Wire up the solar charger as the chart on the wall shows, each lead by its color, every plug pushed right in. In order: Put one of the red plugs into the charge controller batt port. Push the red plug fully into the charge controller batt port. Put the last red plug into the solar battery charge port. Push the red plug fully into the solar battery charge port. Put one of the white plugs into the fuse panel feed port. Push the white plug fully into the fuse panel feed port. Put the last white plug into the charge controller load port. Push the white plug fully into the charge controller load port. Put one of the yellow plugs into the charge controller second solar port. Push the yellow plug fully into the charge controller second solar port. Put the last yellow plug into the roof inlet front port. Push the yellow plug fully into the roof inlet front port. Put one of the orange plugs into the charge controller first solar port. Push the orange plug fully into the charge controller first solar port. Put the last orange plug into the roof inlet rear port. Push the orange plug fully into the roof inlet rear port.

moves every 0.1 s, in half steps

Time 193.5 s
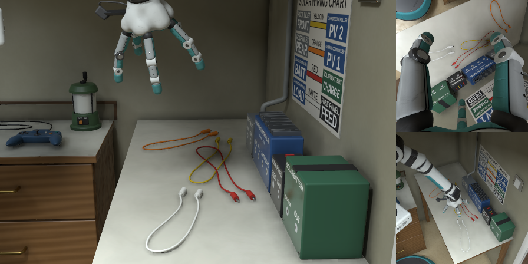C516 R479530493518590540593472522158t500410647i585472647m553573647r447573647l415472647e406394482

R498498499
Rt500508503i496502502m497497502r503497502l504502502
Rt500537510i482508507m488484507r512485507l518508507
Rt500568507i461516510m475467510r526467510l538517510
Rt500589489i451519507m469458507r533459507l548521507
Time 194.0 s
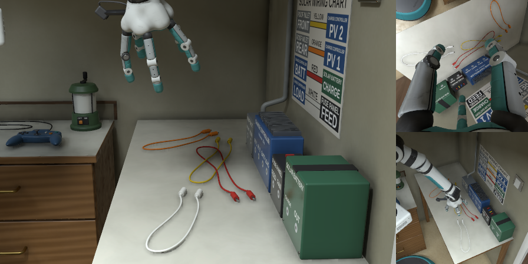C516 R479530493518590540593472522115t500447657i569480653m542558653r458559653l431480653e406394482

Rt500575476i455517502m472463502r530463502l544519501
Rt500543479i473510499r518477499l527511499
Ri491504499m495494500r505493499l507503500
Rt500505496i502500500m499498499r501498499l502501499
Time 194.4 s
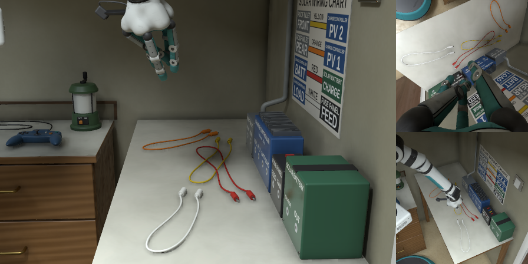C516 R479530493518590540593472522036t500520635i528495656m516524656r486524656l470497656e406394482

Rt500497502i493501492m497495491r505492491l506500491
Rt500488508i493499474m496493474r502494475l509498475
Rt500484510i495498458m501500459r497500458l502495459
Rt500480512i506495463m504505465r495505465l496494465
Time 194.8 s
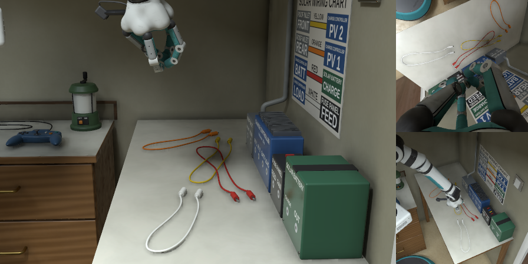C516 R479530493518590540593472522022t500516637i517496630m513515632r487516632l483496631e406394482

Rt500485509i509496479m502506477l492495479
Rt500493503r498503492l496498492
Ri503499497m501502497r499502497l497499497
Rr499502497
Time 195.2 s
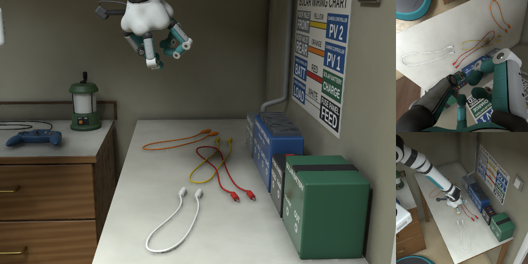C516 R479530493518590540593472522019t500500646i525492609m515521609r485521610l476492609e406394482

Rm501501499 B504499500
B513495499
B525491498
B535488497
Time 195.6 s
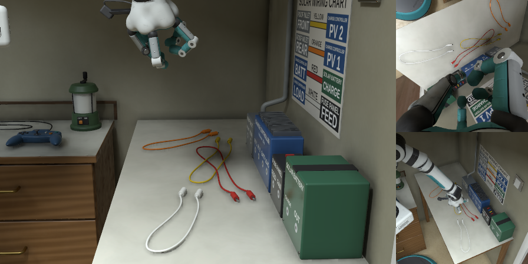C516 R483530493519590539593471521021t500500646i526492608m516522608r484522608l475492609e411394483

R509504502 B541486497
B540486497
B535488498
B525492499
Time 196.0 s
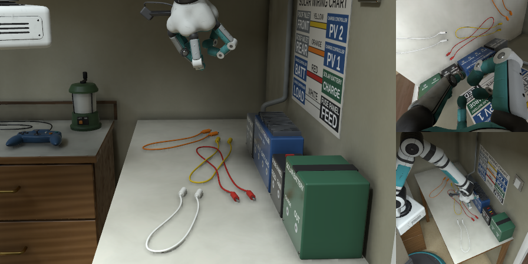C516 R503531495518590539594472521021t500500646i526492608m516522608r484522608l475492609e429394485

B513496499
hold
hold
hold
